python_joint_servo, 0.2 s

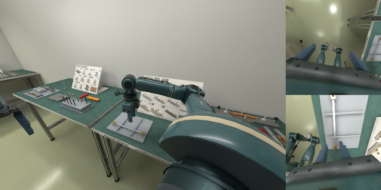R joints 66 73 -57 113 88 -102 13, 394 -357 953, -1 0 -100, 42 -91 0, 36. L joints 112 17 -92 79 -70 98 -116, 479 43 1088, 0 0 -100, 0 -100 0, 110. Torso joints 357. Base. Head -51 28. Camera 86 -71 1314, 55 -69 -47, -78 -63 0
right.servo_j([1.159, 1.277, -0.997, 1.976, 1.535, -1.788, 0.234])
right.gripper.move(0.036)
left.servo_j([1.963, 0.295, -1.611, 1.387, -1.214, 1.710, -2.033])
left.gripper.move(0.110)
torso.move(0.357)
base.move(0.000, 0.000, 0.000)
head.move(-0.895, 0.484)

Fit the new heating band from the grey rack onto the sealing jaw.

right.servo_j([1.148, 1.264, -0.999, 1.914, 1.512, -1.776, 0.323])
